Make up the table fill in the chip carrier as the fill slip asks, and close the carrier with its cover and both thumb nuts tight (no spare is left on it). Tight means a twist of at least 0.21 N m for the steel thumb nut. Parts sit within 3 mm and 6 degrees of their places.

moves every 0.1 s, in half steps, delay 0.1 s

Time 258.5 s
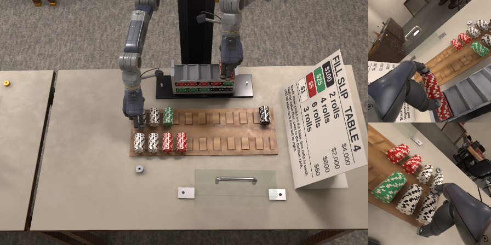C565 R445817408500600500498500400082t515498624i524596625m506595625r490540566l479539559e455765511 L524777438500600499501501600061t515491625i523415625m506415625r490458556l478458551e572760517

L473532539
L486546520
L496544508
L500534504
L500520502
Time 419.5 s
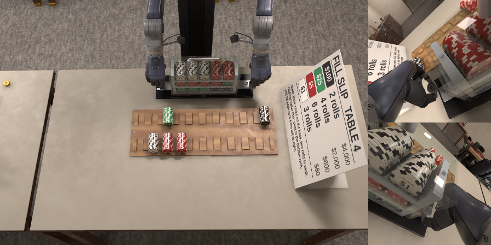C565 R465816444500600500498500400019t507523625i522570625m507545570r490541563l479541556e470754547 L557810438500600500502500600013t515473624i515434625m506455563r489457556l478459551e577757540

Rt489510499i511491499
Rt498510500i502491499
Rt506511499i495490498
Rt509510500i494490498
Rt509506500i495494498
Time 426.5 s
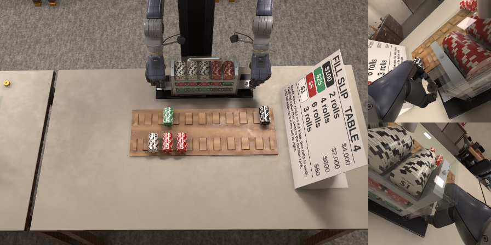C565 R465816444500600500498500400012t508527625i520565625m507545570r490541563l479541556e470754547 L557810438500600500502500600013t515473624i515434625m506455563r489457556l478459551e577757540

hold
Rt505500499i497502500
Rt503497500i498505500
Rt503496500i499505500
Rt497498500i503503500
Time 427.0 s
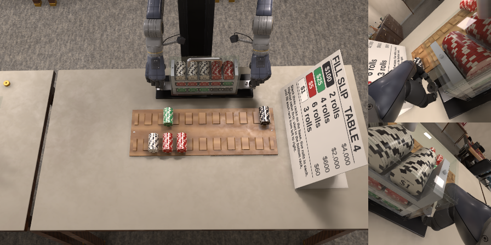C565 R465816444500600500498500400018t515524624i514570625m507545570r490541563l479541556e470754547 L557810438500600500502500600013t515473624i515434625m506455563r489457556l478459551e577757540

Rt489501500i511500500
Rt483506500i516495500
Rt484509500i515492500
Rt492509500i507491500
Rt501510500i499490499
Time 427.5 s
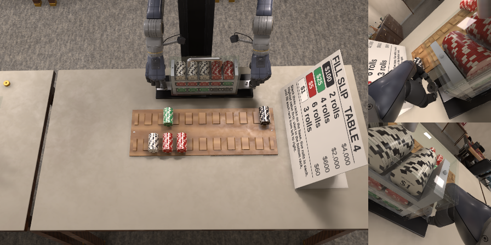C565 R465816444500600500498500400009t496530625i533563625m507545570r490541563l479541556e470754547 L557810438500600500502500600013t515473624i515434625m506455563r489457556l478459551e577757540

Rt508511500i494489498
Rt510507500
Ri495494498
Rt510505500i495495498
Rt511505499i494495497
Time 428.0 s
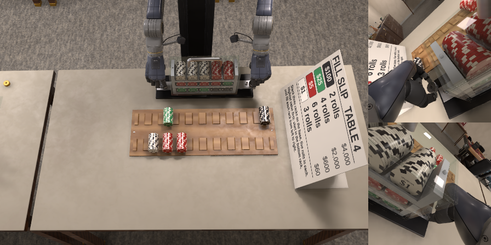C565 R465816444500600500498500400004t500533625i529560625m507545570r490541563l479541556e470754547 L557810438500600500502500600013t515473624i515434625m506455563r489457556l478459551e577757540

Rt512505498i493496497
Rt513506498i493495497
Rt514507498i493494498
Rt513509498i493493498
Rt512510498
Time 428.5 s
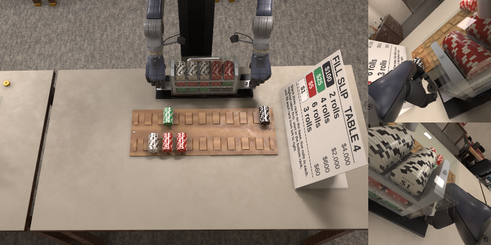C565 R465816444500600500498500400012t508527625i519565625m507545570r490541563l479541556e470754547 L557810438500600500502500600013t515473624i515434625m506455563r489457556l478459551e577757540

Rt508500500i496502500
Rt507498500i498504500
Rt505496500i498506500 Lt502487496
Rt500497500i500504500
Rt492499500i508501500
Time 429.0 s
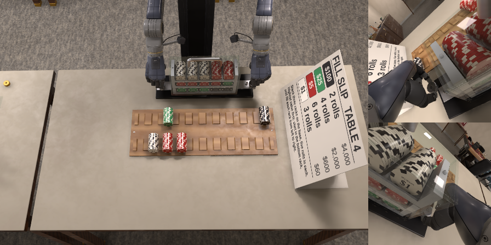C565 R465816444500600500498500400020t516523625i515571625m507545570r490541563l479541556e470754547 L557810438500600500502500600013t515473624i515434625m506455563r489457556l478459551e577757540

Rt484504500i514496500
Rt483508500i517492500
Rt489510499i511491499
Rt498510499i502491499
Rt505511499i495490498
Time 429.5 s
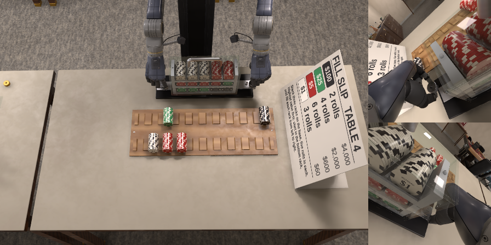C565 R465816444500600500498500400006t497532624i533561625m507545570r490541563l479541556e470754547 L557810438500600500502500600013t516473624i515434625m506455563r489457556l478459551e577757540

Rt508510500i493490498
Rt509506500i495494498
Rt509506500
Rt510505500i495495498
Rt512505499i494496498
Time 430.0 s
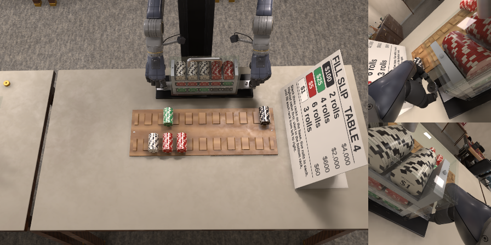C565 R465816444500600500498500400004t500533625i528560625m507545570r490541563l479541556e470754547 L557810438500600500502500600013t516473624i515434625m506455563r489457556l478459551e577757540

Rt513505499i492496498
Rt515505498i492495497
Rt515507498i492494497
Rt515508498
Rt514509498i496492498
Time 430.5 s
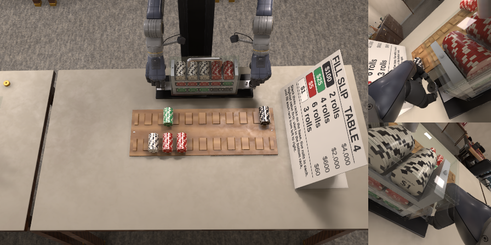C565 R465816444499600500498500400012t506528624i517565625m507545570r490541563l479541556e470754547 L557810438500600500502500600013t516473624i515434625m506455563r489457556l478459551e577757540

Rt510498500i498503500
Rt509495500i498506500
Rt506495500
Rt496498500i504503500
Rt487502500i512499500
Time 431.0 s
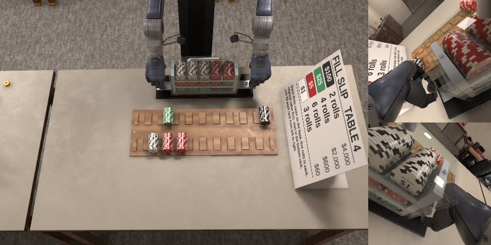C565 R465816444500600500498500400020t515523624i515571625m507545570r490541563l479541556e470754547 L557810438500600500502500600013t516473624i515434625m506455563r489457556l478459551e577757540

Rt483507500i517494500
Rt485509500i514492500
Rt494509500i506491499
Rt503510500i498490499
Rt509511500i494489498
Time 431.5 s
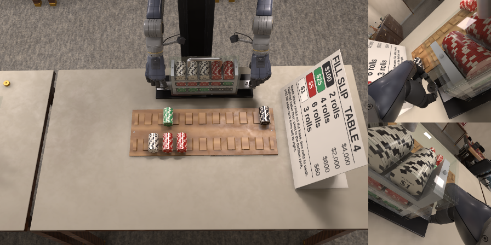C565 R465816444500600500498500400005t497533625i532560624m507545570r490541563l479541556e470754547 L557810438500600500502500600013t516473624i515434625m506455563r489457556l478459551e577757540

Rt510507500
Ri495495498
Rt510505500i494495498
Rt511505499i494496498
Rt513505499i493496498
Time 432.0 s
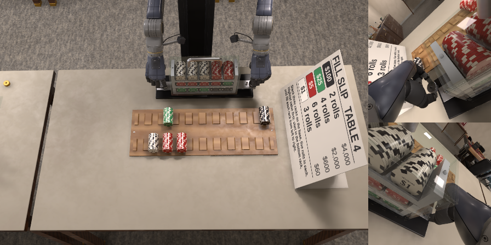C565 R465816444500600500498500400005t499532624i527560625m507545570r490541563l479541556e470754547 L557810438500600500502500600013t516473624i515434625m506455563r489457556l478459551e577757540

Rt514505498i492496497
Rt514507498i492495497 Lt500487497
Rt514508498i493493498
Rt514509498
Rt510509498i498492498
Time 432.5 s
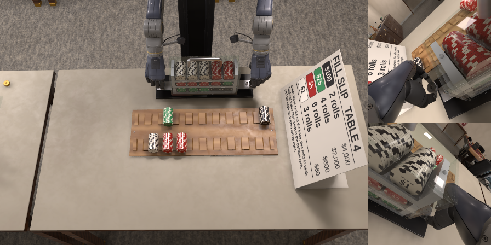C565 R465816444500600500498500400012t507528624i516565625m507545570r490541563l479541556e470754547 L557810438500600500502500600013t514473624i515434625m506455563r489457556l478459551e577757540

Rt509503500i500497499
Rt509497501i499504500
Rt509495501i499506500
Rt506496500
Rt500498500
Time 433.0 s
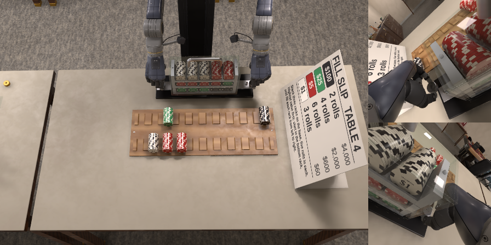C565 R465816444500600500498500400019t516523625i515570625m507545570r490541563l479541556e470754547 L557810438500600500502500600013t514473624i515434625m506455563r489457556l478459551e577757540

Ri500501500
Rt498500500
Rt501500500
Rt500500499m499500502r500500502l500499501
Rr500499503l500498503
Rt499498500i500502500 Lt503487497
Rm500500502r500500502l500499502
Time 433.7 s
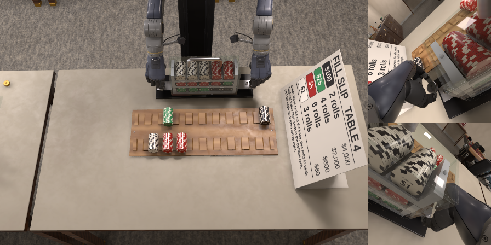C565 R465816444500600500498500400021t515522624i515572625m506544572r490540565l479539558e470754547 L557810438500600500502500600013t515473624i515434625m506455563r489457556l478459551e577757540

R498502500r500500501l500500501
Rt500499500
Rm500499501
hold
R500502502
Rm500500501
hold
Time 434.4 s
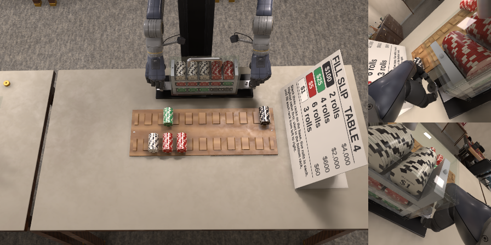C565 R465817445500600500498500400023t515520624i515573625m506543574r490540566l479539559e470754547 L557810438500600500502500600013t516473624i515434625m506455563r489457556l478459551e577757540

hold
R498502500 Lt500487497
hold
R500502500
hold
hold
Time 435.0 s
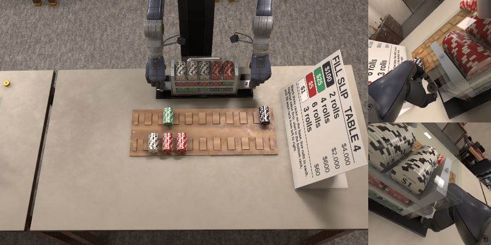C565 R465817445500600500498500400023t515520624i515573625m506543574r490540566l479539559e470754547 L557810438500600500502500600013t515473624i515434625m506455563r489457556l478459551e577757540

R498502500
hold
hold
R500498500
R500496500
R498496500
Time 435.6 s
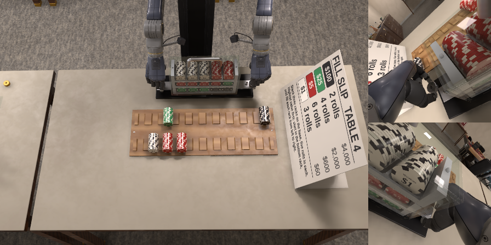C565 R465817444500600500498500400023t515520624i515573625m506543574r490540566l479539559e470754547 L557810438500600500502500600013t515473624i515434625m506455563r489457556l478459551e577757540

R498496500
R500496500
R500496500
hold
hold
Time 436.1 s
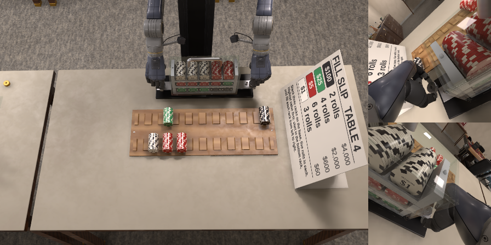C565 R465816444500600500498500400023t515520624i515573625m506543574r490540566l479539559e470754547 L557810438500600500502500600013t515473624i515434625m506455563r489457556l478459551e577757540

hold
Rt500505500i500496500
hold
Rt500505500i500496500
Rt500505500i500496500
Rt500505500i500496500
Rt500499500i500496500
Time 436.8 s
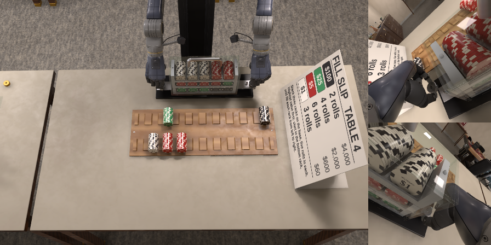C565 R465816444500600500498500400016t515525625i515568625m506543574r490540566l479539559e470754547 L557810438500600500502500600013t515473624i515434625m506455563r489457556l478459551e577757540

Ri500495500
Rt500505499i500497499
Rt501511498i501493498m500500497r500500498l500500498
Rt501516496i502489496r500500497
Rm500500497l501500497
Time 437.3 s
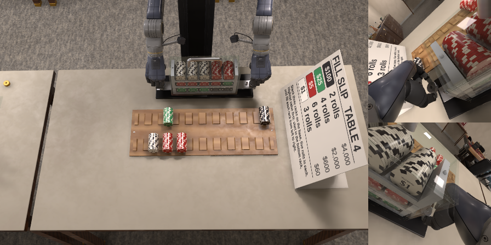C565 R465816444500600500498500400013t515526625i515566625m506544572r490540564l479539558e470754547 L557810438500600500502500600013t515473624i515434625m506455563r489457556l478459551e577757540

Ri501488497m500500497r500500497
Rm500500497r500500497l501501497
Rm500500497
Rm500500497r500500497l500500498
Rm500500497l500500498
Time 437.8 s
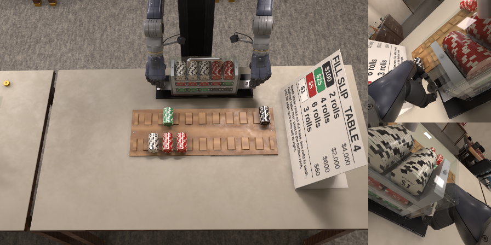C565 R465816444500600500498500400013t515527624i515566625m506544568r490540561l479540554e470754547 L557810438500600500502500600013t515473624i515434625m506455563r489457556l478459551e577757540

Rm500500497r500501497l500500498
hold
Rm500500497r500501498l500501499
hold
hold
Rm500501499r500501499l500501499
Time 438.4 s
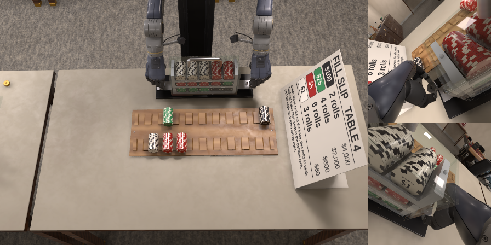C565 R465816444500600500498500400013t515527624i515566625m507544563r490542557l479541551e470754547 L557810438500600500502500600013t515473624i515434625m506455563r489457556l478459551e577757540

hold
hold
Rr500501499
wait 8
Lt503487497
hold
hold
Rt501507499i501494499
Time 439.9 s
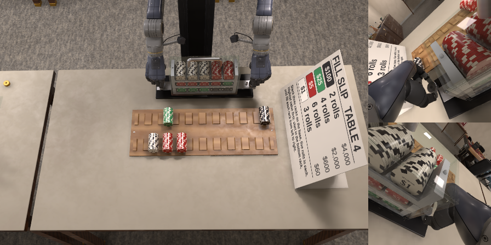C565 R465816444500600500498500400013t515527624i515566625m507545563r490543556l478541551e470754547 L557810438500600500502500600013t516473624i515434625m506455563r489457556l478459551e577757540

Rt500501500i500499500
Rt500498500i500501500 Lt500487496
Rt500498500i500503500
Rt500497500i500504500
hold
hold
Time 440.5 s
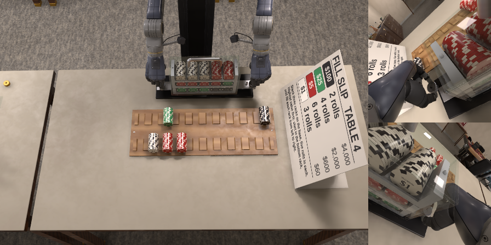C565 R465816444500600500498500400019t515523625i515570625m507545563r490543556l478541551e470754547 L557810438500600500502500600013t515473624i515434625m506455563r489457556l478459551e577757540

Rm500499505r500500503l500500503
Ri500501500m500498507r500499504l500499503
Rm500498508r500498507l501498506
Rm500500506r500499504l500499504
Rm500500502r499501503l500500503
